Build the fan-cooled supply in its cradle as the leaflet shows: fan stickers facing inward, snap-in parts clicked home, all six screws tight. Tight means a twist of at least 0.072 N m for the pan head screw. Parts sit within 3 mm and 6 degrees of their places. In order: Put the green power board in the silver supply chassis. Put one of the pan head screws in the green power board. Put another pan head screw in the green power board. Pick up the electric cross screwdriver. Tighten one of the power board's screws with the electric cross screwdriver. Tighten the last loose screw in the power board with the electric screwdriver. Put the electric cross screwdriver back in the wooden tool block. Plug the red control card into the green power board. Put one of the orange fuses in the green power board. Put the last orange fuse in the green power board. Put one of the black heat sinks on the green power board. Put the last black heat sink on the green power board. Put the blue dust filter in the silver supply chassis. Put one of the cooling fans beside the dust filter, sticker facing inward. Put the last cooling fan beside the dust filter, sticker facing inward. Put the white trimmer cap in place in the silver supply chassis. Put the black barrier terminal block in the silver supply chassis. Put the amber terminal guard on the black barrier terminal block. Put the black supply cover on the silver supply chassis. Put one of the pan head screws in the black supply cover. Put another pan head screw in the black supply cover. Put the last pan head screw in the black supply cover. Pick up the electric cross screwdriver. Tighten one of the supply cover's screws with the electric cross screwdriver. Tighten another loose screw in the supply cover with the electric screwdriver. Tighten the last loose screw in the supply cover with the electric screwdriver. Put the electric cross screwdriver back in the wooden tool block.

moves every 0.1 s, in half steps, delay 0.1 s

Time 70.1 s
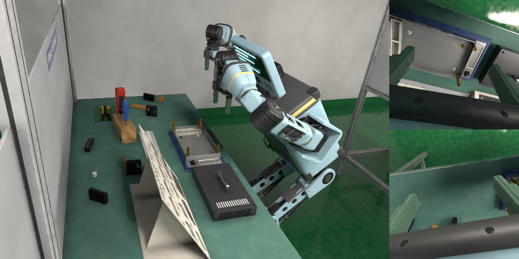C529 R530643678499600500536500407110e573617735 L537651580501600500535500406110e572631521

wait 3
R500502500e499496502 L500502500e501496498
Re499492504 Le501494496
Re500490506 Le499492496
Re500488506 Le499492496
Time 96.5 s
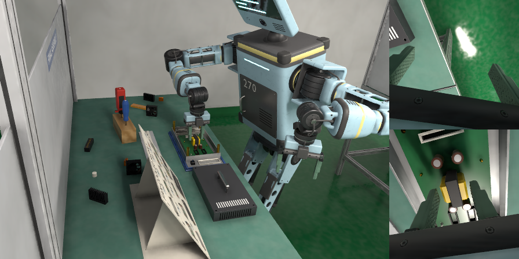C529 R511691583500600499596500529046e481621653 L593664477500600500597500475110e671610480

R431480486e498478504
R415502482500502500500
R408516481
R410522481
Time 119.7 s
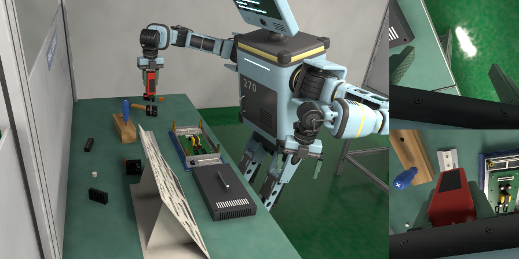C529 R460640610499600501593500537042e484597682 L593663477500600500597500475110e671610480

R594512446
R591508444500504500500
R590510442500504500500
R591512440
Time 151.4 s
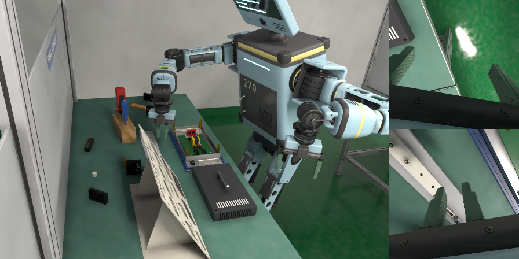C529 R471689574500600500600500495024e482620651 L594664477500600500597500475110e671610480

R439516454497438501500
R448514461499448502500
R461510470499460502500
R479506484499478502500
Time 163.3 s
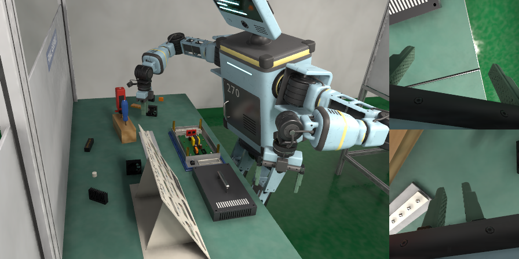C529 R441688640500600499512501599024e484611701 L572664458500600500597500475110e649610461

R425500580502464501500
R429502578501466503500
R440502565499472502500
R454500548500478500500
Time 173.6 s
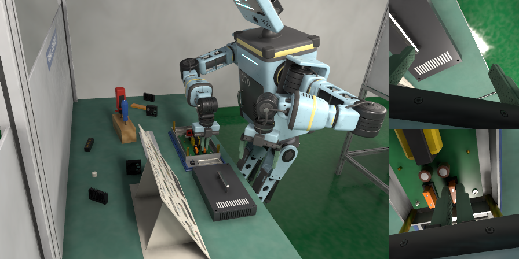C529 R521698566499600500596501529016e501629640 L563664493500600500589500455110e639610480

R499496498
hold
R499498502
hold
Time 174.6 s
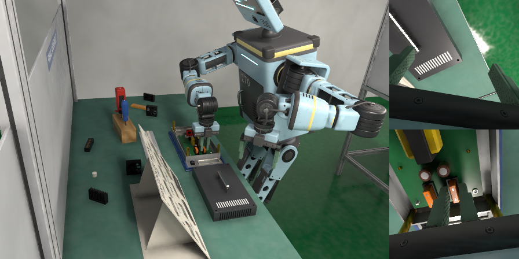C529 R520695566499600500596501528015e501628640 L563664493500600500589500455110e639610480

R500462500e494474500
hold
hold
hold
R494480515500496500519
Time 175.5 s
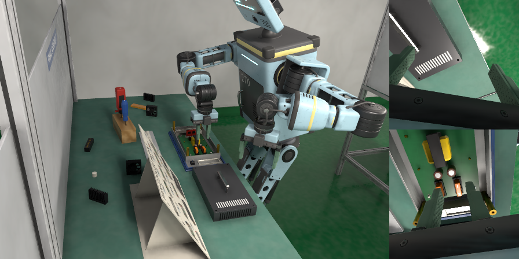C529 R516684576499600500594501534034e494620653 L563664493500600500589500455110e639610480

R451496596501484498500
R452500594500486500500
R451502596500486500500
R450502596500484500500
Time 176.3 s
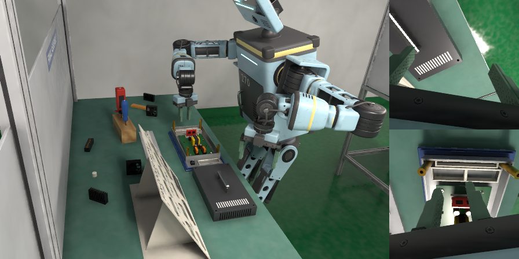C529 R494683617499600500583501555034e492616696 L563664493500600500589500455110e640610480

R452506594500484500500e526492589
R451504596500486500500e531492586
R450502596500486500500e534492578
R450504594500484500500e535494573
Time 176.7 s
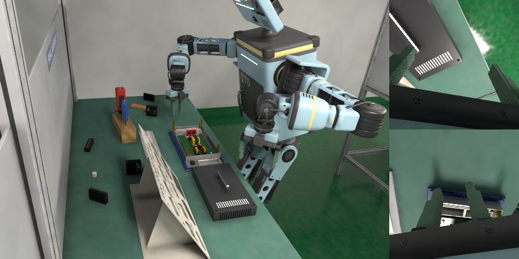C529 R484684638500600499577501564034e498614715 L563664493500600500589500455110e639610480

R452504594500484500500e538492565
R452504594500484500500
R450504594500484500500
R450504596502484501500
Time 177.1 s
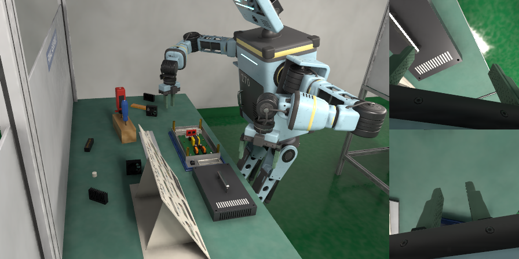C529 R473685658500600499568500573034e506613729 L563664493500600500589500455110e639610480

R450502596501484502500
R452504594499486502500
R451504596500486500500
R450504596500484500500e519492520
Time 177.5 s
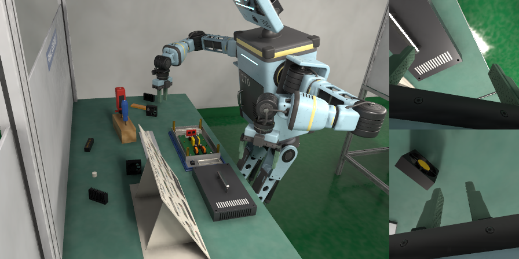C529 R462686679500600499560501580034e513613737 L563664493500600500589500455110e639610480

R450504594500484500500
R450502596501484502500
R451504596502484501500
R450504596500484500500
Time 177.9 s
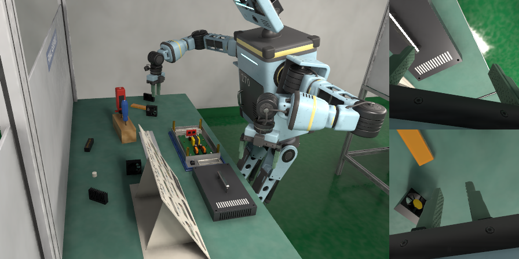C529 R453686697500600500551500586034e516612739 L563664493500600500589500455110e639610480

R451504590499484502500
R459502576501486502500
R469502558502490501500
R483500530
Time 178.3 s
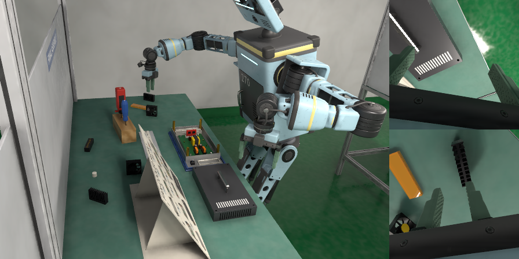C529 R442687718501600500540500592034e514614737 L563664493500600500589500455110e639610480

R495500509
hold
hold
R501526504499498502500e496502499
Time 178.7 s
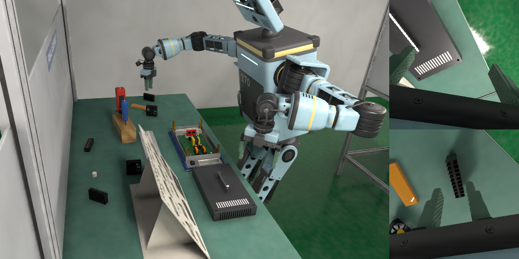C529 R441687721501600500539500592034e514614737 L563664493500600500589500455110e639610480

R500552506
R501558504
R499548502
R500530500
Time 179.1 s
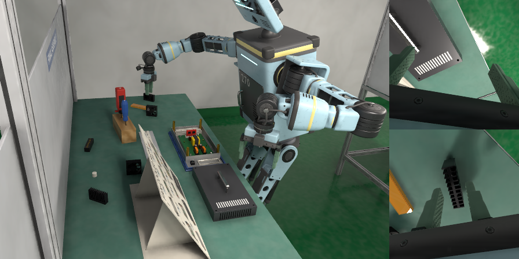C529 R441697722500600500538500593034e513617736 L563664493500600500589500455110e639610480

hold
R500500500
hold
R500502500500500500466
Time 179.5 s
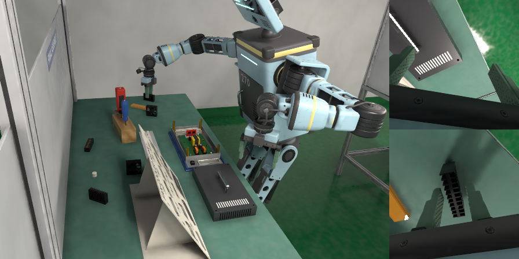C529 R441699722500600500538500593034e513618735 L563664493500600500589500455110e639610480

R500500500
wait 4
R500500500
R500498500
R500492500
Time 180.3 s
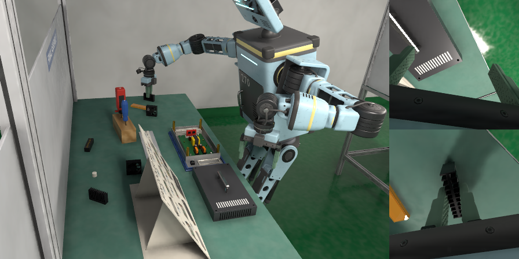C529 R441699722500600500538500593017e513618735 L563664493500600500589500455110e639610480

R501482498
R505458491500502500500
R509438477500504500500
R520432452501508498500
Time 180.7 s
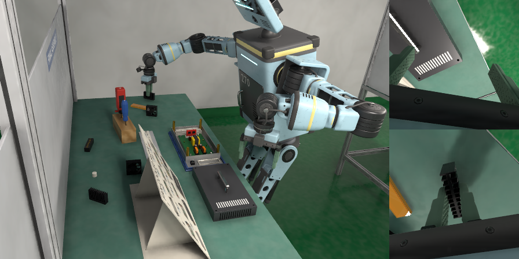C529 R441695721500600500538500592017e514616737 L563664493500600500589500455110e639610480

R532440426501512498500
R536456411501516498500e501478502
R540472403501518498500
R542484398499518498500
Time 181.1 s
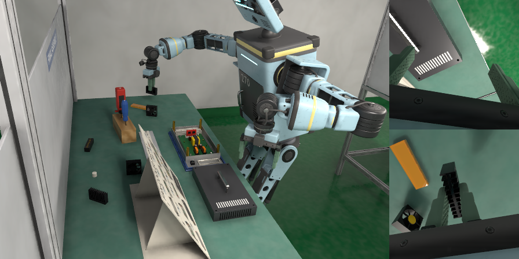C529 R448682704500600500548500588017e515611739 L563664493500600500589500455110e639610480

R544492398498518499500
R543492400500518500500
R542492398501518498500e473494471
R542492398499518498500e467494463
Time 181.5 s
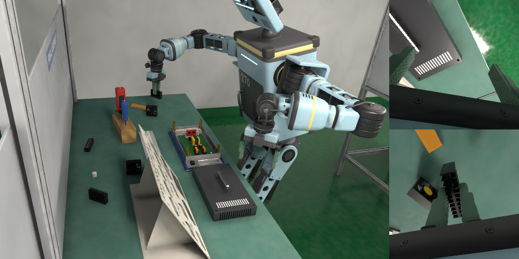C529 R457680682500600500559500580017e511610734 L563664493500600500589500455110e639610480

R542492398498518499500e465496461
R542494398500518500500
R541492400501518498500
R541490400501518498500
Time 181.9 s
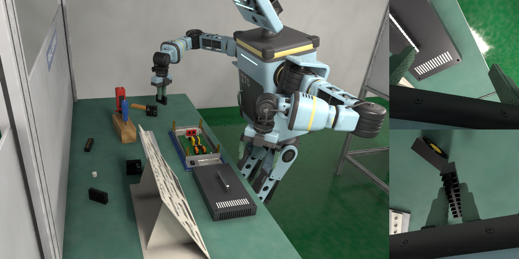C529 R466678660500600500570500572017e503610725 L563664493500600500589500455110e639610480

R541494400500518500500
R542492398500518500500e464498429
R542492398500518500500e466494424
R541492400500520500500e467496418
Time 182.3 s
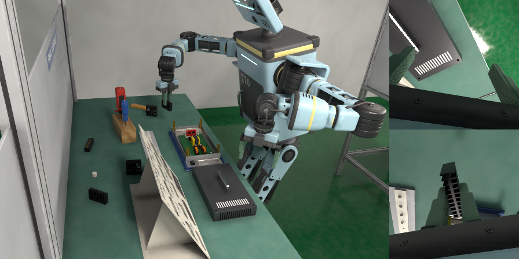C529 R474677641500600500578500563017e497611714 L563664493500600500589500455110e639610480

R541494400501520498500e470502415
R541490400498518499500e475502412
R542490398498518499500e481500407
R541494400500518500500e486502402
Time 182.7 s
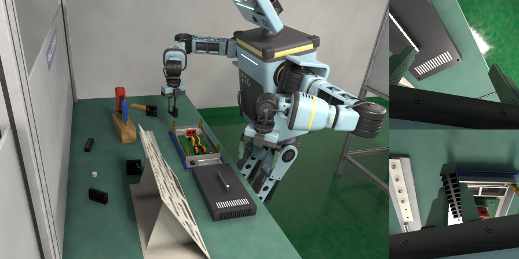C529 R483675619500600500586500551017e491610695 L563664493500600500589500455110e639610480

R539494399500518500500e493502400
R541502400500518500500e500506400
R541512400500518500500e506510400
R539532409500516500500e512522408
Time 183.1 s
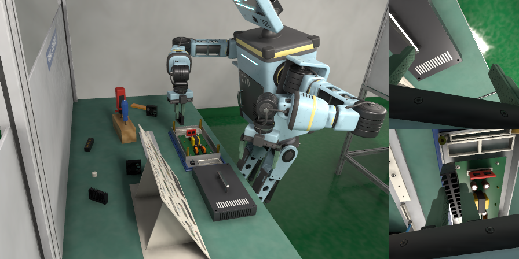C529 R493675594500600501593500537017e490611668 L563664493500600500589500455110e639610480

R533550422498514499500e517532420
R521560448498508499500
R509556476499504502500
R502534494
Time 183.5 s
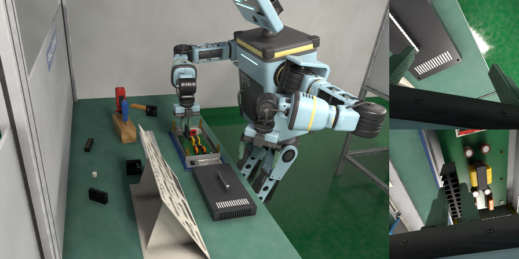C529 R499684580501600500596499530017e492617656 L563664493500600500589500455110e639610480

R500510500
hold
R500500500
R500502500
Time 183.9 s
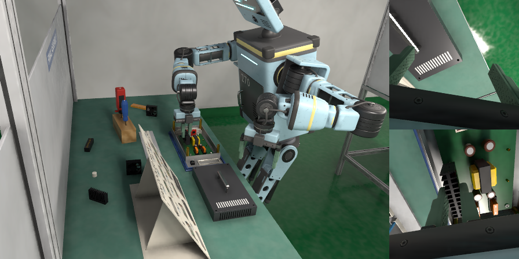C529 R500688579500600500596500529017e493619655 L563664493500600500589500455110e639610480

R499512502
R501520504
R501516502
hold
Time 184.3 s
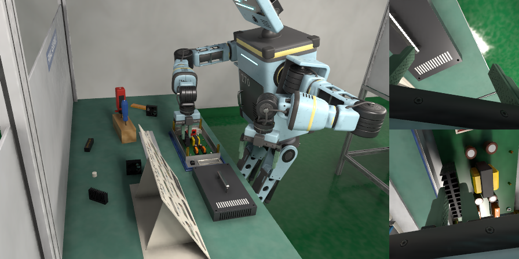C529 R500691580500600500596500529017e493621655 L563664493500600500589500455110e639610480

R500500500
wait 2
R500502500
R500504500
R500506500
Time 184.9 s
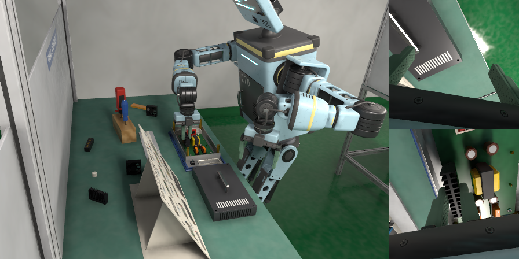C529 R500692580500600500596500529017e493621655 L563664493500600500589500455110e639610480

R500506500
R500506500
R498508499
R498508499
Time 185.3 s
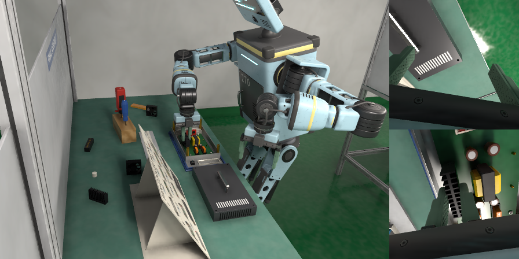C529 R500693580500600500596500529017e494622655 L563664493500600500589500455110e639610480

R500508500
hold
hold
hold
R500502500500502500514
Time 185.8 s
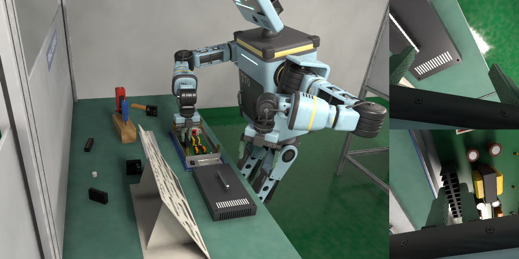C529 R500694580500600500596500529017e494623655 L563664493500600500589500455110e639610480

R500500500500502500508
hold
hold
hold
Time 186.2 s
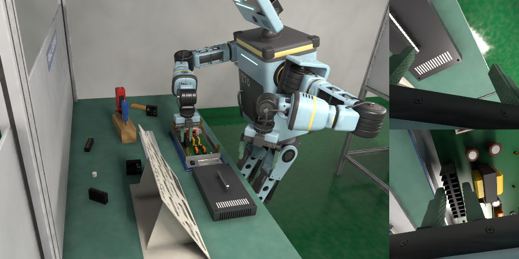C529 R500694580500600500596500528025e494623655 L563664493500600500589500455110e639610480

hold
hold
R500488500
R500472500
R500460500
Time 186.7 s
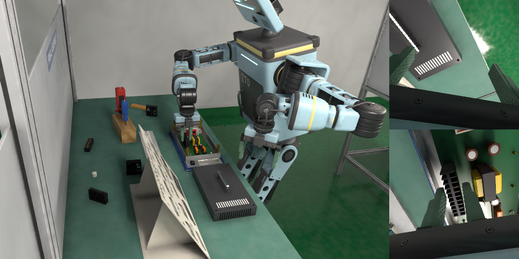C529 R499691580499600500596500528025e493621656 L563664493500600500589500455110e639610480

R500460500
R500474500
R500490500
hold
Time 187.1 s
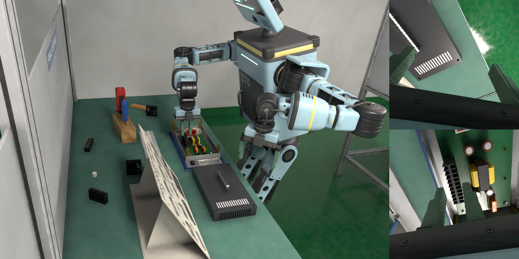C529 R500685580500600500596500528025e493618656 L563664493500600500589500455110e639610480

hold
R483478508498506501540e494480513
R466454517497512503540
R449432527494518505540
R443422531494522507540
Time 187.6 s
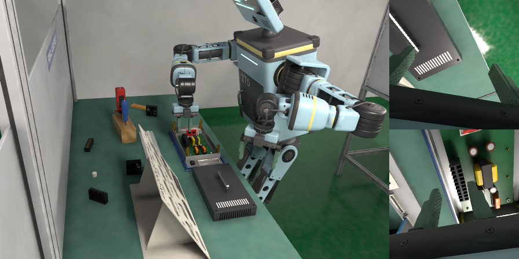C529 R495679582498600498597502522054e491613661 L563664493500600500589500455110e639610480

R437414532492524506531
R439414532492524506500
R437416532492524506500e497452545
R437414532492524506500
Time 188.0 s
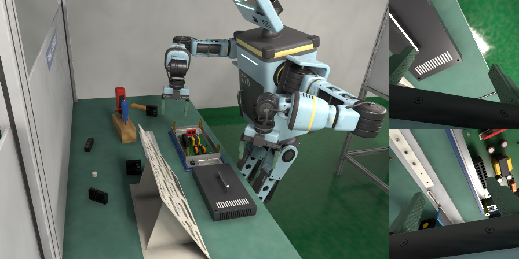C529 R481660589492599493600508504092e489603672 L563664493500600500589500455110e639610480

R437414532490524505500
R439416532491524504500
R437414532491524504500
R439418530490522505500
